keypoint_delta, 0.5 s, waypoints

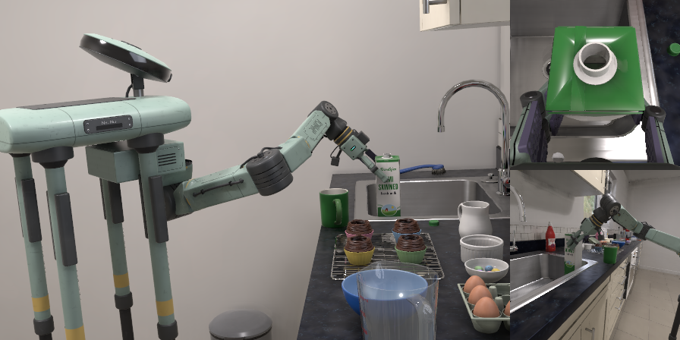R 351 377 1811, 67 73 -11, -17 2 -98, 66. Camera 485, -1 18 98, 100 7 0

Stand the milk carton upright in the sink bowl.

R499550501496502488500499507
